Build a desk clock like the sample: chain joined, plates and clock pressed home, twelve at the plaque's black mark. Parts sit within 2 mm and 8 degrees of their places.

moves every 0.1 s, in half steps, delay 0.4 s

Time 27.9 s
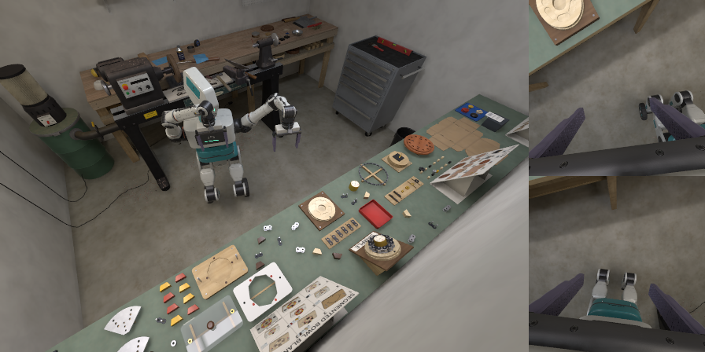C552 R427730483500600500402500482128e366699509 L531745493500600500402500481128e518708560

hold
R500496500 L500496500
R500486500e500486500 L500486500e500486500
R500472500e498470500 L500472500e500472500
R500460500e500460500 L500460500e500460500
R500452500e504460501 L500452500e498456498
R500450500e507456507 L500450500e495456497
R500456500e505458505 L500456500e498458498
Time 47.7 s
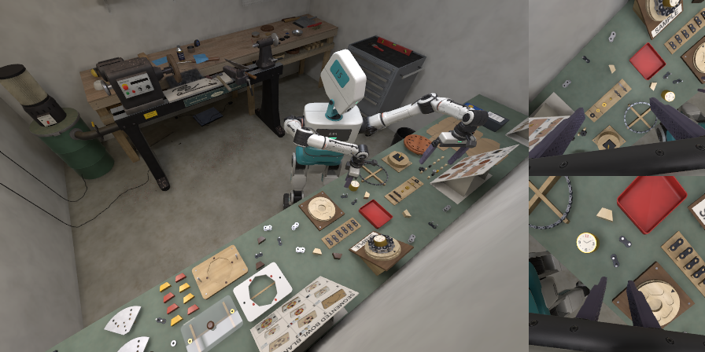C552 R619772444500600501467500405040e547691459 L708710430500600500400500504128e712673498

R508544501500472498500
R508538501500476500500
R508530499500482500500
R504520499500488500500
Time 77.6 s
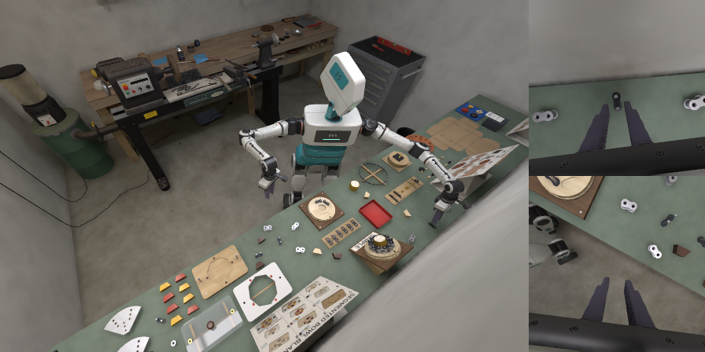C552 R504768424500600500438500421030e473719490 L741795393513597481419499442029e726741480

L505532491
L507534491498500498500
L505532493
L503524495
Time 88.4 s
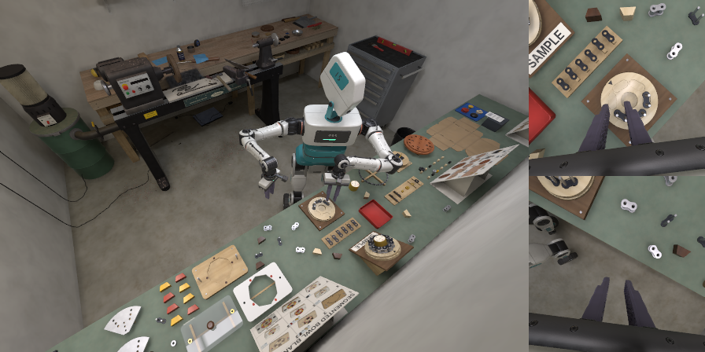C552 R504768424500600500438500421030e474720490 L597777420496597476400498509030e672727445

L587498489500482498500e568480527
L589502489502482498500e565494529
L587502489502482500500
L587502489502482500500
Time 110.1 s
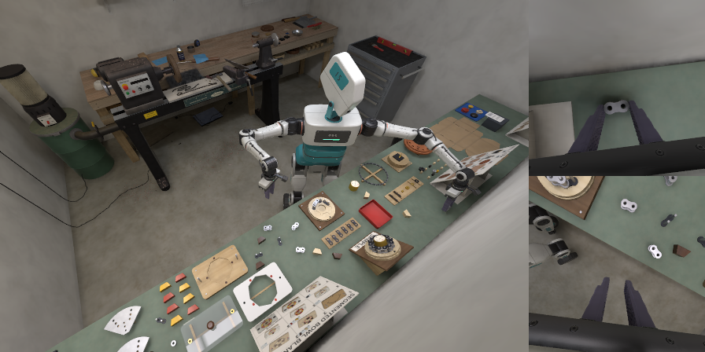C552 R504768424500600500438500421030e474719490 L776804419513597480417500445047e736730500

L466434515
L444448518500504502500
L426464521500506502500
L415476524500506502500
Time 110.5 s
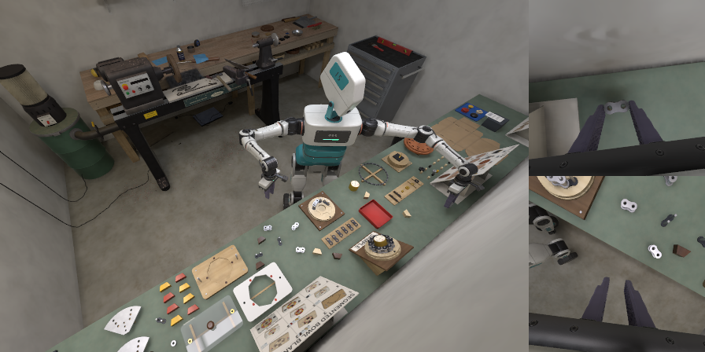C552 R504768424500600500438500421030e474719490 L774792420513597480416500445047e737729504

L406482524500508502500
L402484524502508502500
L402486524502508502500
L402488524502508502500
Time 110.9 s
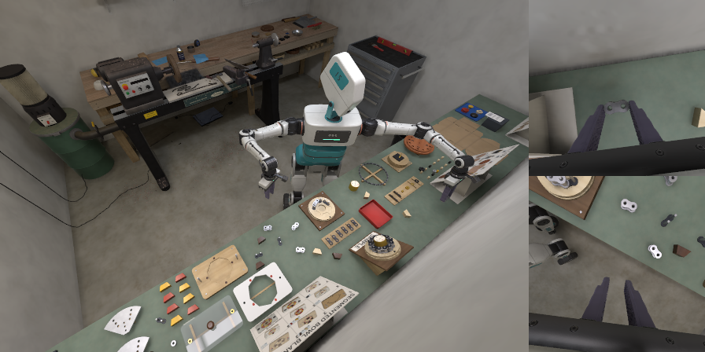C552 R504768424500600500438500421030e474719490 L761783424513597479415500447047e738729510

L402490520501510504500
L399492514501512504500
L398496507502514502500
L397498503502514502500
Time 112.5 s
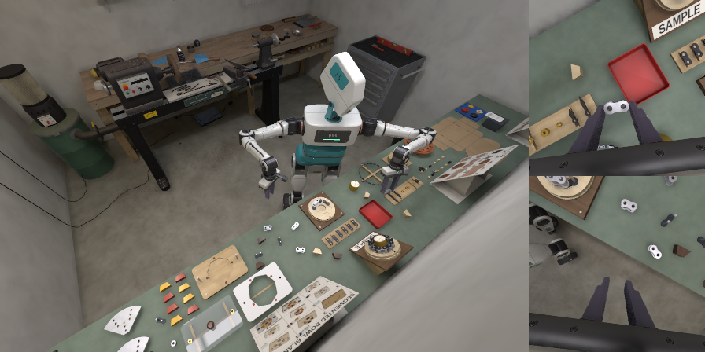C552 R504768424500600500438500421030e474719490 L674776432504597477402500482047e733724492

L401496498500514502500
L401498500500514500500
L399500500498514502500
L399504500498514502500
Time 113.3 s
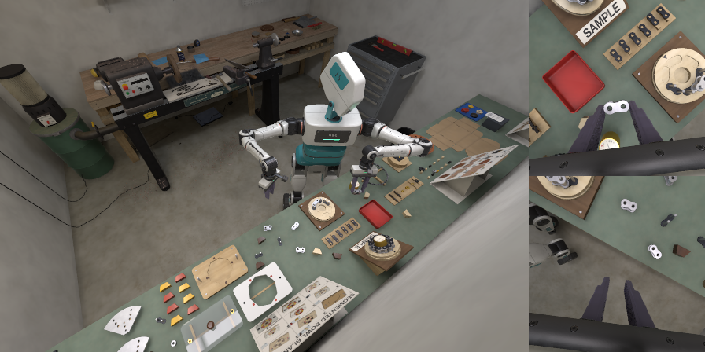C552 R504768424500600500438500421030e474719490 L630775432499597477400499504047e707715461

L407518501498512502500
L411522501500512500500
L427528500500510500500
L447532499498506502500e454512492
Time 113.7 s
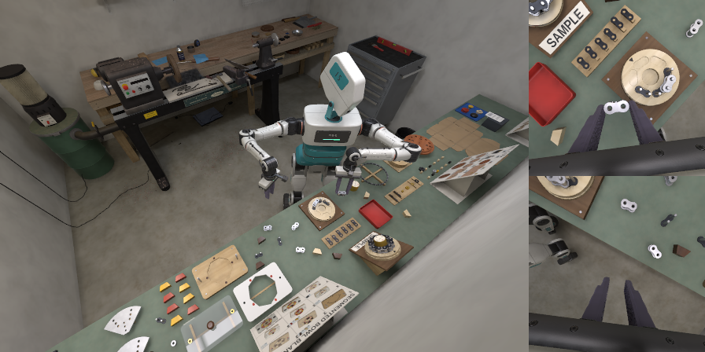C552 R504768424500600500438500421030e474719490 L606779432496597477401500514047e683714449

L470530500498504502500e475510495
L484522500e488510498
L492512499e496506499
hold
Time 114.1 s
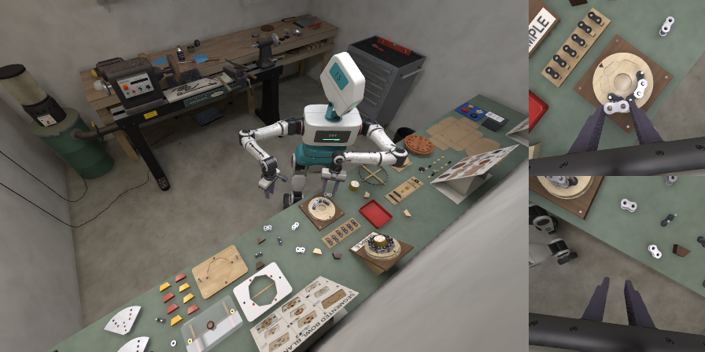C552 R504768424500600500438500421030e474719490 L591784432495597477402500521047e670716446

L500500500
hold
hold
L500502500500502500500
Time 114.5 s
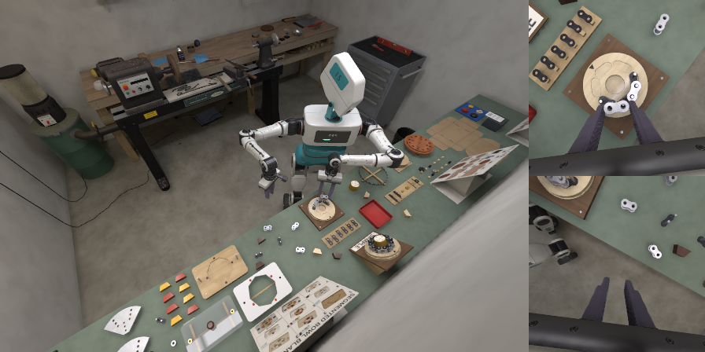C552 R504767424500600500438500421030e474719490 L587788432494597477402500522047e666718445

L498504500500504500500
L498504500
L500504498
L500506498
L500506500
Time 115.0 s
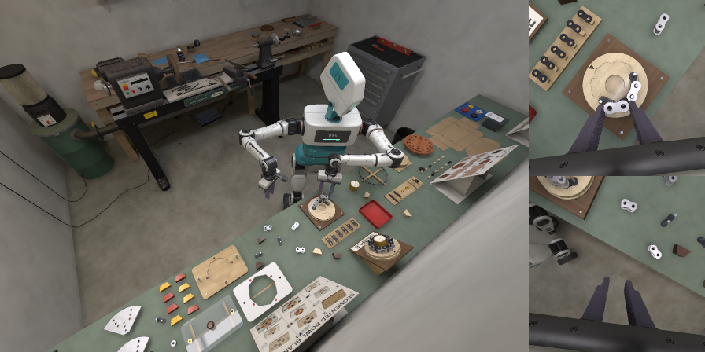C552 R504768424500600500438500421030e473719490 L587788432494597477403500523047e666718445

L500504502
L500504502
L500506500
L500506500
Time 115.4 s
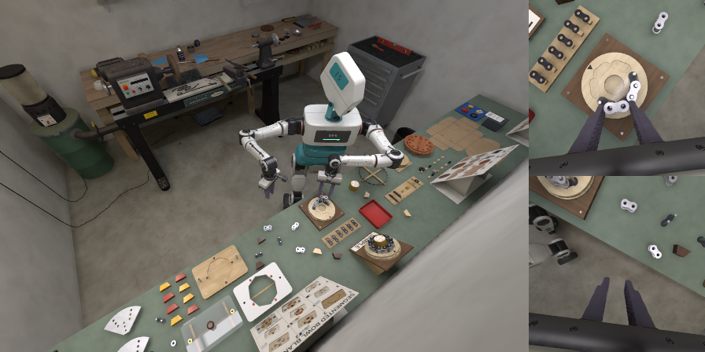C552 R504768424500600500438500421030e473719490 L587790432494597477403500524047e666719445

hold
hold
hold
L500504500
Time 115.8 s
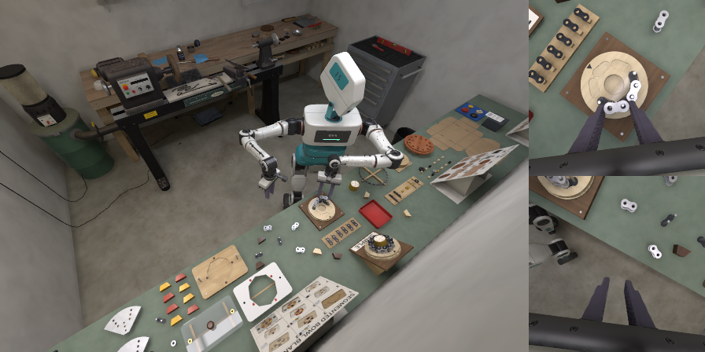C552 R504768424500600500438500421030e473719490 L587791432494597477403500524047e666719445

L500510500
L500512500
L500510500
L500508500
L500506500
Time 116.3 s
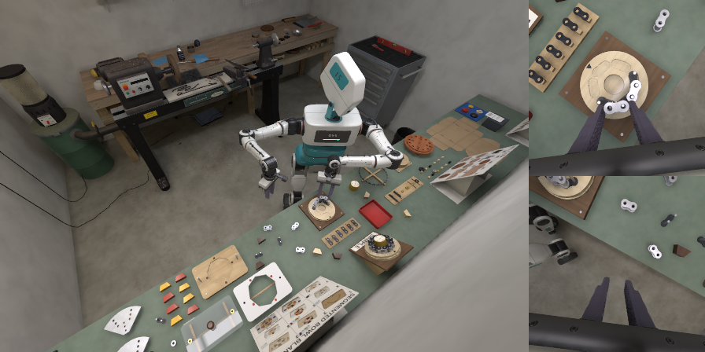C552 R504768424500600500438500421030e473719490 L587791432494597477403500524047e666720445

L500504500
hold
hold
hold
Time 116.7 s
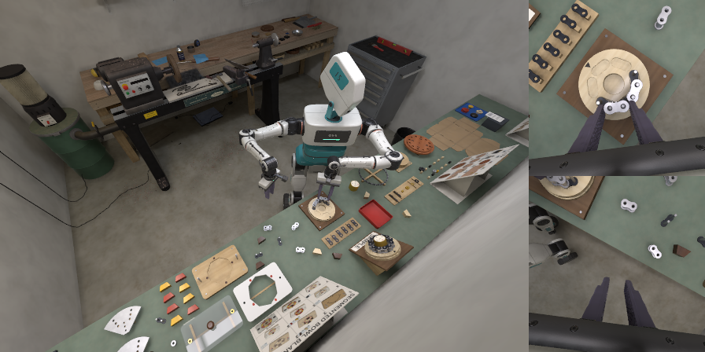C552 R504768424500600500438500421030e473719490 L587794432494597477403500524047e666721445

L500500500500500500514
L500500500500500500506
hold
L500502500500500500494
hold
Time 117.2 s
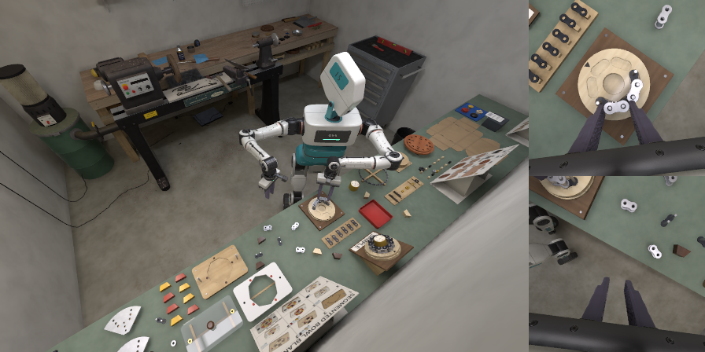C552 R504768424500600500438500421030e473719490 L587794432494597477403500524047e666722445

hold
hold
hold
hold
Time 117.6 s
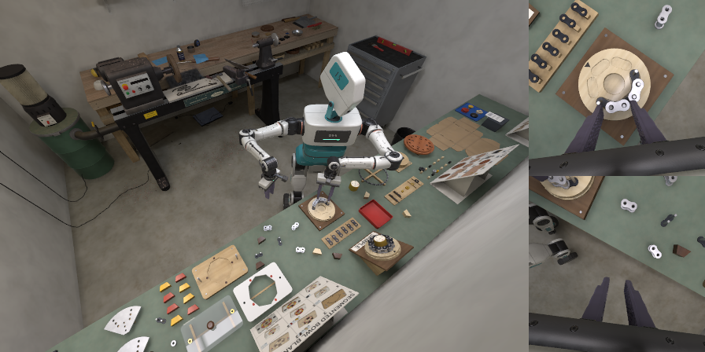C552 R504768424500600500438500421030e473719490 L587794432494597477403500524053e666722445

hold
L500500500500500500495
hold
hold
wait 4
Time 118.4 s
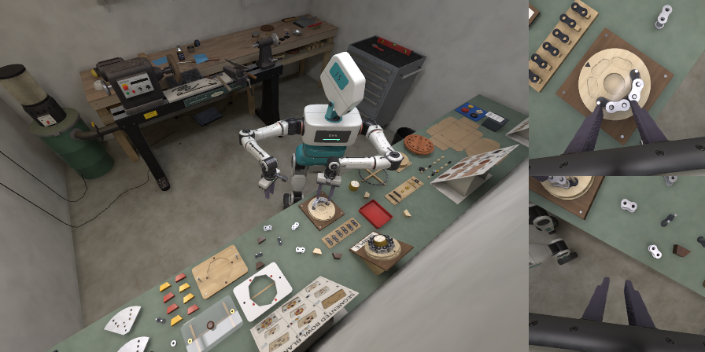C552 R504768424500600500438500421030e473719490 L587794432494597477403500524054e666722445

L500498500
L500494500
L500490500
L500486500
L500480500
L500470500
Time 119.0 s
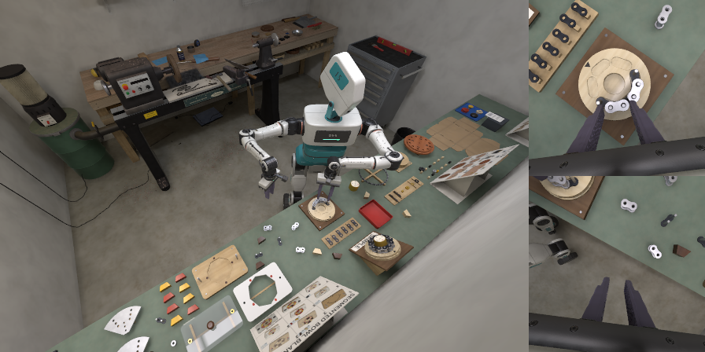C552 R504768424500600500438500421030e473719490 L587794432494597477403500524050e666722445

L500458500
L500450500
L500446498
L500450500e499468506
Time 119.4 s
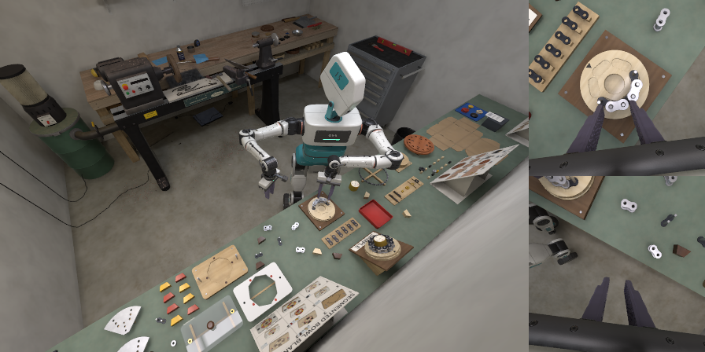C552 R504768424500600500438500421030e473719490 L587791432494597477403500524050e666720445

L502458500
L500472500
hold
hold
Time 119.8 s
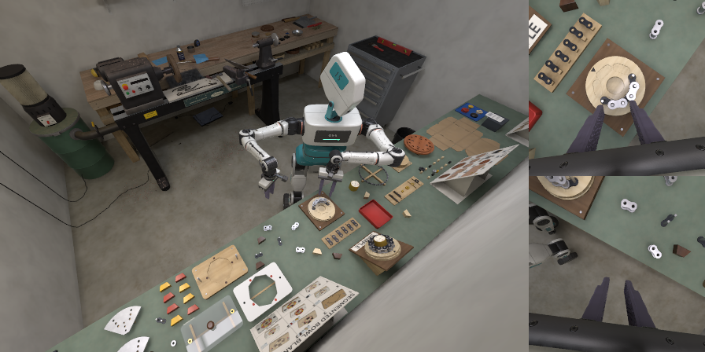C552 R504768424500600500438500421030e474719490 L587779432494597477403499524050e666713446

hold
L500500500
hold
B498500495
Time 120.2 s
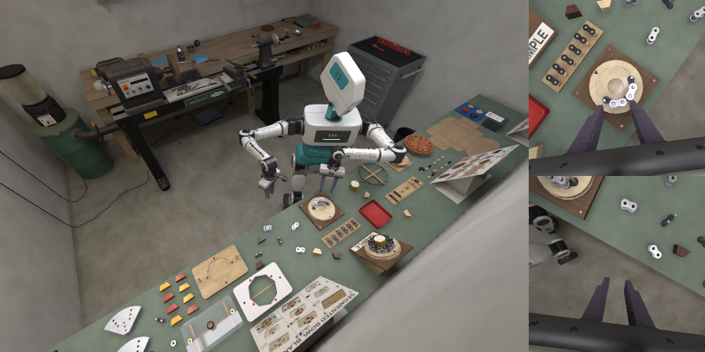C552 R504768424500600500438500421030e473719490 L587774432494597477403500524050e666711446

B495500486
B492500476
B489500466
R498500502 B487501457
L498500502 B484501449
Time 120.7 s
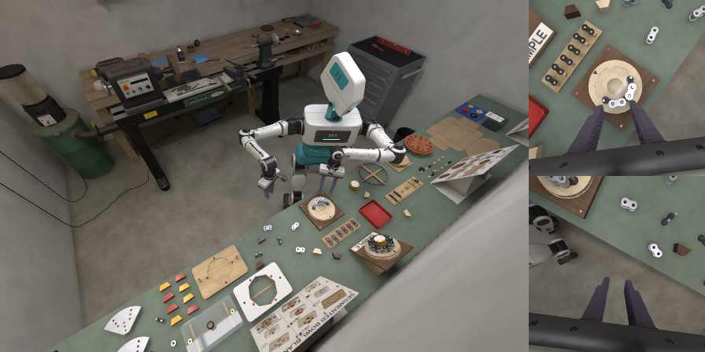C552 R503768426500600500437500422030e473719491 L586775433494597477403500525050e666711446

B482501442
R498498502 B480501435
B478501430
B477502426
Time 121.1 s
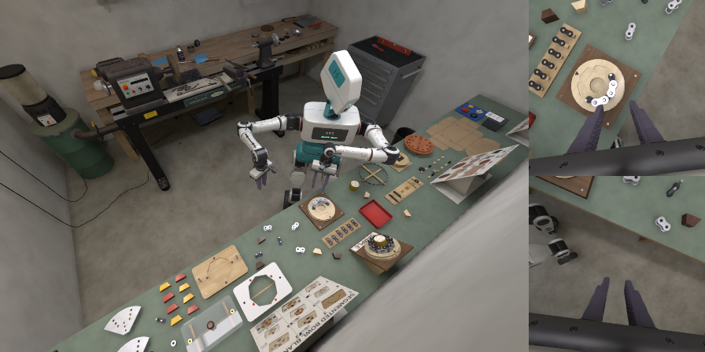C552 R489768446500600500428500431030e469719516 L573774442491597478407500538050e653711445

R500500502 B476502423
L500500500500502500500 B476502421
B476502421
L498500500500500500500 B476502421
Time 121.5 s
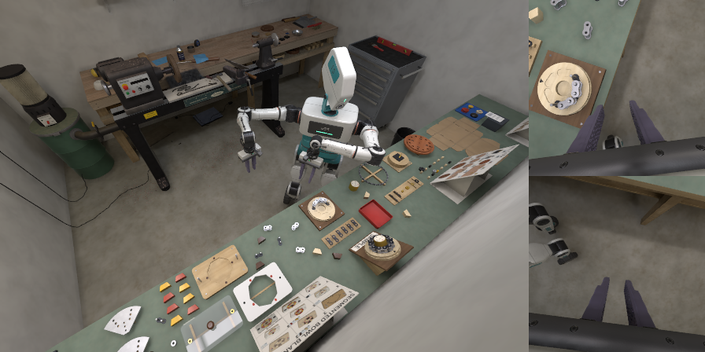C552 R476768477500600500416500445030e468719544 L557775457487597480416500554050e639711445

B476501423
B477501427
L502500500 B479501432
B481501438
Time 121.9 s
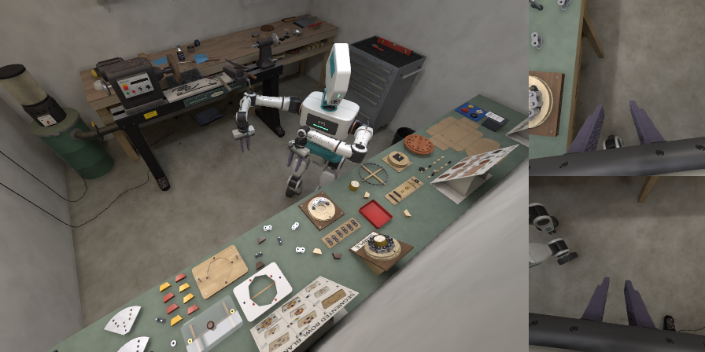C552 R467768519500600500406500467030e475719586 L541775481483597484432500573050e617711449

B483501444
R500500498 B485501452
B487501460
L500500498 B490500469
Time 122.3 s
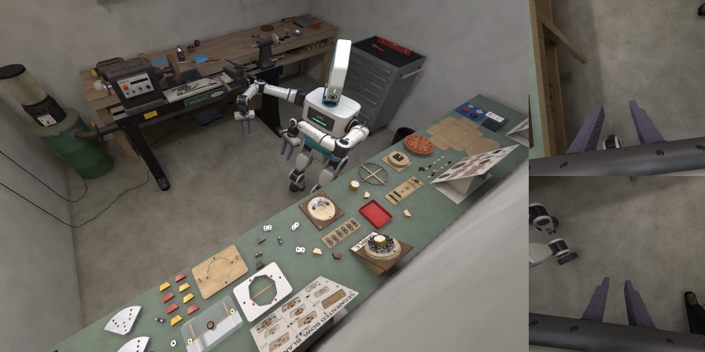C552 R468768563500600500400500491030e495719631 L531774508479597488451500587050e595711460

R500500498 B494500479
L500500498 B497500489
R499500494 B500500497
R499500496 B504500501
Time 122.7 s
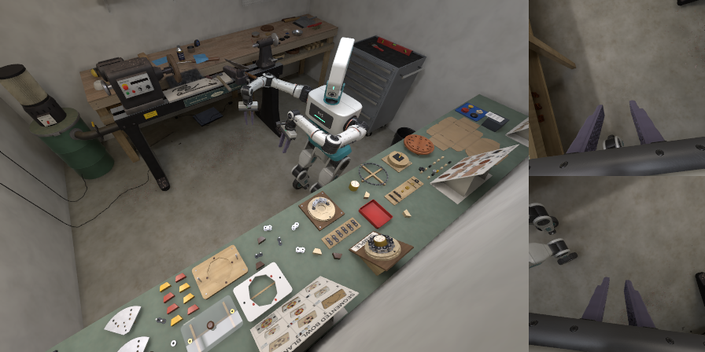C552 R473767585500600500400500504030e509719649 L529774523478597491462500593050e586711467

B508500501
B511500500
B515500499
B519500500
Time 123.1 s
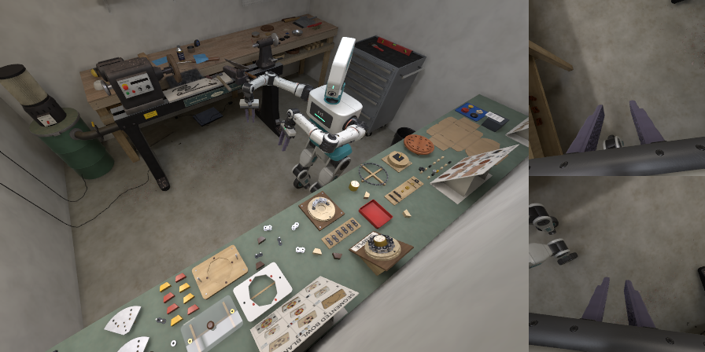C552 R474767587500600500400500505030e510719650 L528774524478597492464500593050e585711468

B524500500
B527500500
B531500500
B534500500
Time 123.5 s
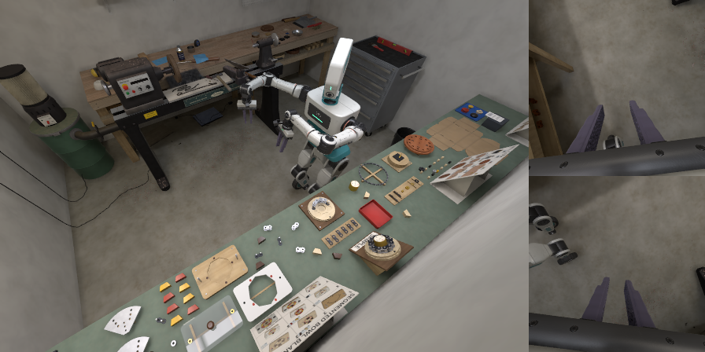C552 R468767584500600500400500505030e505719647 L523774521478597492464500593050e579711464

B538500500
B541500500
B545500500
B548500499
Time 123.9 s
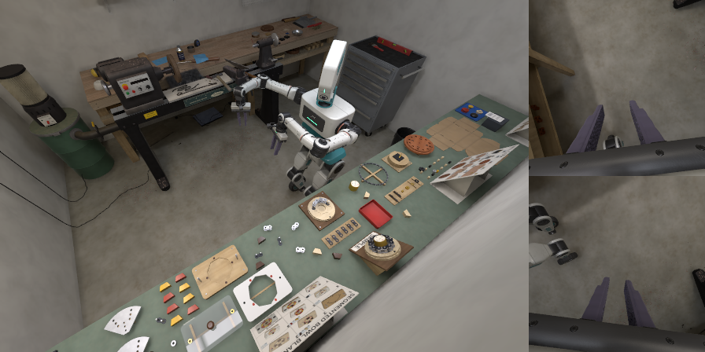C552 R459767578500600500400500505030e497719642 L513774515478597492464500593050e571711459

B550500499
B553500500
B556500500
B559500500
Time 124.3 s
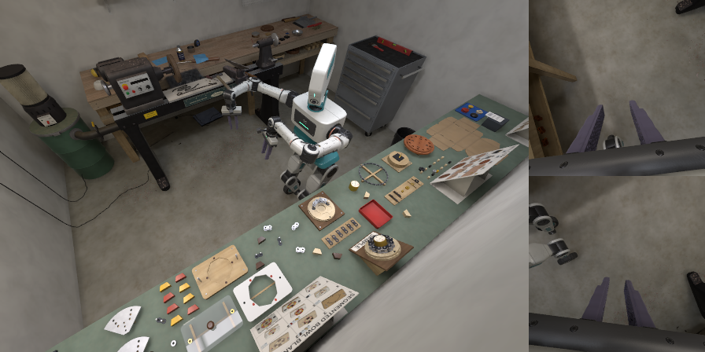C552 R440767567500600500400500505030e477719629 L495774503478597492464500593050e551711447

B561500500
B564500500
B566500500
B567500500
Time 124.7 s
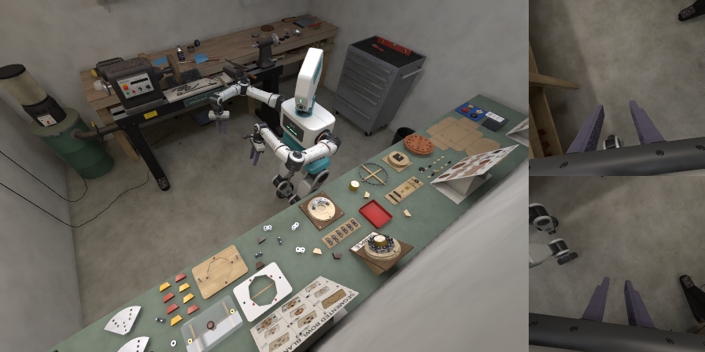C552 R423767555500600500400500506030e462719620 L477774492478597492464500593050e536711437

B568500500
B570500500
B572500500
B573500500
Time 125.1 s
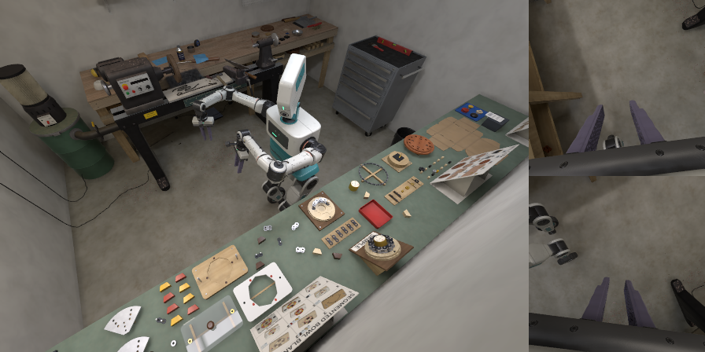C552 R395768538500600500400500505030e432719601 L449774474478597492464500593050e506711418

B574500500
B574500499
B575500499
B575500500
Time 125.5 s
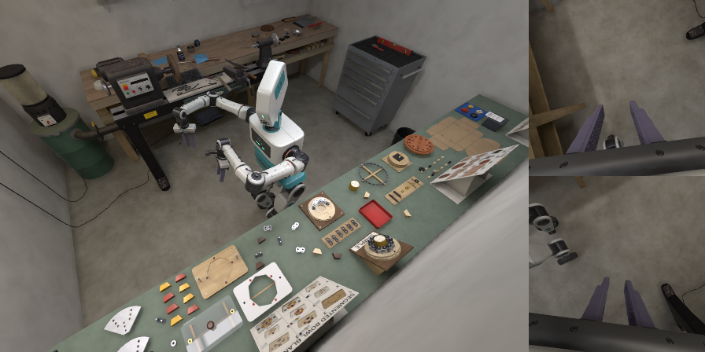C552 R369768521500600500400500505030e405719584 L423774458478597492464500593050e479711401

B575500500
B575500500
B574500500
B574500500
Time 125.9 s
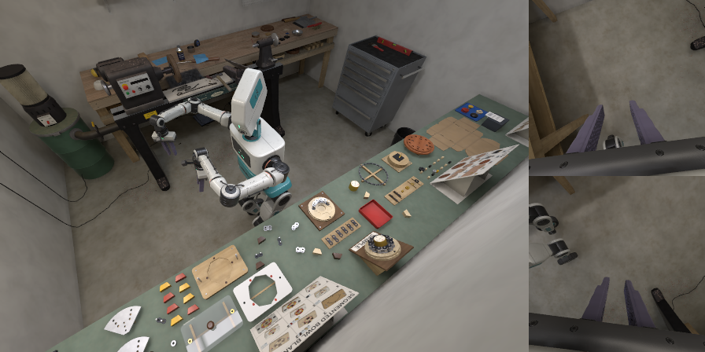C552 R341768504500600500400500506030e377719566 L395774440478597492464500593050e451711383

B573500500
B572500500
B570500500
B569500500
